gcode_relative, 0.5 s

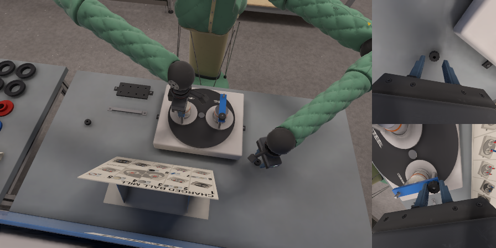R 728 64 181, 0 0 -100, 100 9 0, 27. L 787 422 47, 0 0 -100, -88 -47 0, 44. Base. Camera 1129 196 903, -43 -12 -89, -28 96 0

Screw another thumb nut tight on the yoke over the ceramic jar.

T1 G91 G1 X0.0 Y0.0 Z0.0 A0.0 B0.1 C-0.2 S41.8
